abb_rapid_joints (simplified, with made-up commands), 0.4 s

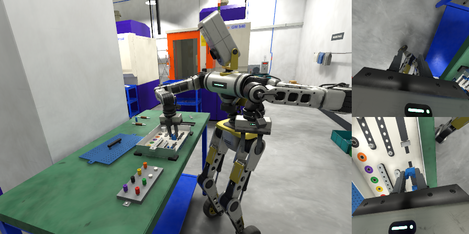R joints 78 19 -83 97 -94 98 34, 393 -37 74, -13 -5 -99, -67 74 5, 25. L joints 105 94 -97 126 94 -98 -107, 301 386 147, 0 0 -100, 65 -76 0, 39. Torso joints 425. Base. Camera 798 775 478, -44 -84 -32, -88 48 -5
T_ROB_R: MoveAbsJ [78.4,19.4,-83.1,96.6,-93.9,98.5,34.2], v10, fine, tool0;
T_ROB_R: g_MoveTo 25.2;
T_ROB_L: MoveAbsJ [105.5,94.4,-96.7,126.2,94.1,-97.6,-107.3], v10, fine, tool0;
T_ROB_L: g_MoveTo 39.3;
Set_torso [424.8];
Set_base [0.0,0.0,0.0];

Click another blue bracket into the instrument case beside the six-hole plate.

T_ROB_R: MoveAbsJ [76.5,18.5,-84.3,95.1,-96.1,96.2,33.8], v60, fine, tool0;
T_ROB_R: g_MoveTo 0.0;
T_ROB_L: MoveAbsJ [105.5,94.4,-96.7,126.2,94.2,-97.6,-107.3], v10, fine, tool0;
